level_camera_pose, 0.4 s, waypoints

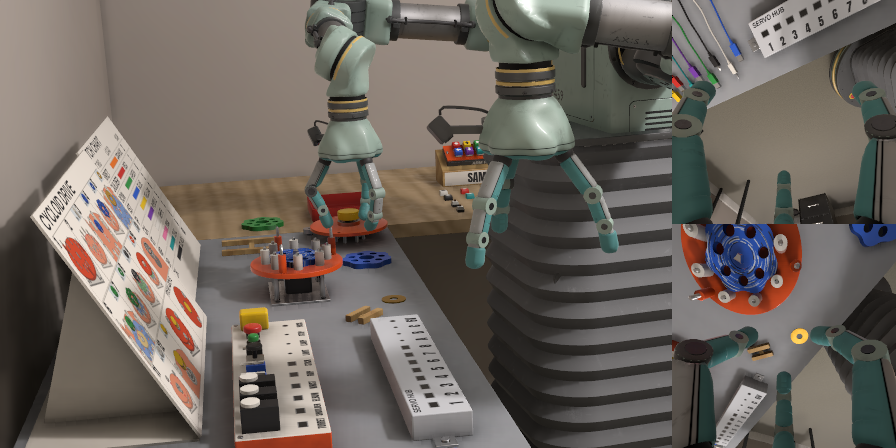R 6 366 1564, 0 100 0, 99 0 10, 62, tips 0 -39 147, 34 20 147, -34 19 147. L 184 285 1078, 0 100 0, -21 0 98, 142, tips 0 82 147, 71 -41 147, -71 -41 147. Base. Camera 494, -1 23 97, 100 6 0
R502592641500600500599500510062t500500500i500500500m500500500 L546571519500600500479500598142t500500500i500500500m500500500 B500500500

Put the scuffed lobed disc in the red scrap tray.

R479594649500600500598500520062
